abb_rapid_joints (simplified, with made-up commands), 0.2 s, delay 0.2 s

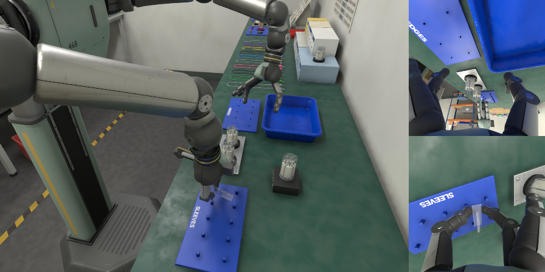R joints 97 41 -119 96 -53 10 65, 555 -193 51, 3 25 -97, 18 95 25, 14, tips 0 -17 145, 23 91 138, 0 15 147, -23 95 135. L joints 95 25 -115 54 -70 39 -81, 643 202 106, -15 -34 -93, 92 -39 0, 105, tips 0 62 145, 23 -102 129, 0 -61 147, -23 -102 129. Torso joints 732. Base. Camera 664 -664 568, -21 79 -58, 97 24 -3
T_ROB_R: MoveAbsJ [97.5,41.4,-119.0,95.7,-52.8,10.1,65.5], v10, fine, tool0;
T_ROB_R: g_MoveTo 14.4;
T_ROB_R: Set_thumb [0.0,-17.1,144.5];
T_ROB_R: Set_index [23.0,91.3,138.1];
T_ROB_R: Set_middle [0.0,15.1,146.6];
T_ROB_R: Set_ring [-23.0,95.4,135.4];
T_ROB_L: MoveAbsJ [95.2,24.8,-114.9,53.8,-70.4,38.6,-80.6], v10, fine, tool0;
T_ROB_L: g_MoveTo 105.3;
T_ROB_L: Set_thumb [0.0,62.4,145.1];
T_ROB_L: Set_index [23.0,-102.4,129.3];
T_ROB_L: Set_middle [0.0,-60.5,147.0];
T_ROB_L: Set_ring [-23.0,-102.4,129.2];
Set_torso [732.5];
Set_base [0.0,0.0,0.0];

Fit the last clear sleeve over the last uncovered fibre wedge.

T_ROB_R: MoveAbsJ [96.1,41.1,-116.6,90.9,-54.5,19.6,68.3], v100, fine, tool0;
T_ROB_R: g_MoveTo 0.5;
T_ROB_R: Set_thumb [0.0,-14.3,143.5];
T_ROB_R: Set_index [23.0,91.8,137.7];
T_ROB_R: Set_middle [0.0,9.7,145.5];
T_ROB_R: Set_ring [-23.0,95.7,135.3];
T_ROB_L: g_MoveTo 106.0;
T_ROB_L: Set_thumb [0.0,62.8,145.0];
T_ROB_L: Set_index [23.0,-102.3,129.4];
T_ROB_L: Set_middle [0.0,-61.3,146.9];
T_ROB_L: Set_ring [-23.0,-102.3,129.3];
Set_base [-0.1,0.2,0.0];
